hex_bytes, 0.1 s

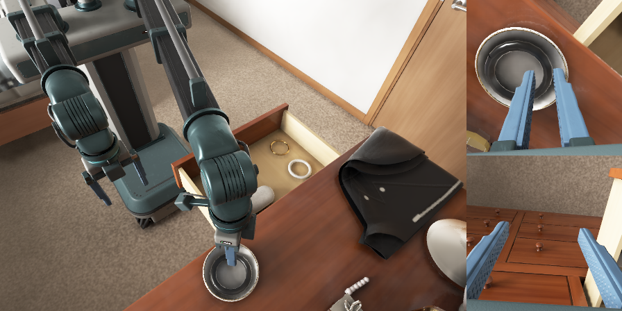R -248 549 323, 0 100 0, 80 0 60, 80. L 4 548 177, 4 99 -11, 19 10 98, 20. Camera 744, 1 79 61, 100 -1 0

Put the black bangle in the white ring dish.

8008008008008008000007FC7F67F680E8107FCA21
